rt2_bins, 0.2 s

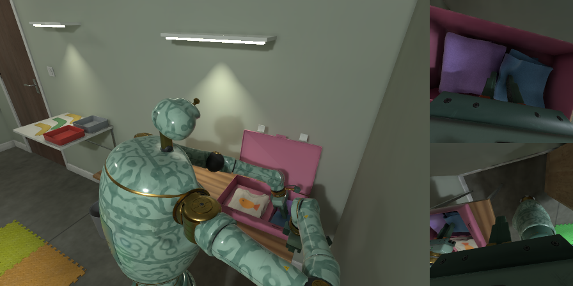R 395 -329 162, 9 13 -99, -86 -49 -14, 0. L 613 -123 37, 20 -30 -93, -87 -49 -3, 23. Base. Camera -146 -651 877, 48 74 -47, 84 -54 1

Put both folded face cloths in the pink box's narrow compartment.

0 128 128 128 128 128 128 254 131 129 147 128 128 128 203 128 128 128
